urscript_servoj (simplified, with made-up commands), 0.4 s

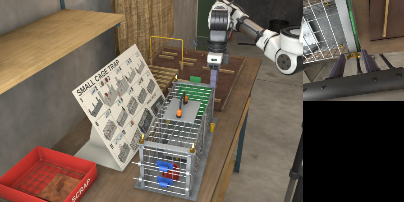R joints 36 103 -64 134 -62 99 -83, 493 172 179, 0 0 -100, 10 -99 0, 43. Torso joints 575. Base. Camera 265 1237 732, 35 -78 -51, -92 -40 -2
servoj([0.6323, 1.7939, -1.1164, 2.3319, -1.0908, 1.7272, -1.4555])
rq_move(156)
set_torso([0.575])
set_base([0.000, 0.000, 0.0000])

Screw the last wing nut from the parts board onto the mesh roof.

servoj([0.6322, 1.7930, -1.1164, 2.3319, -1.0915, 1.7279, -1.4570])
rq_move(254)
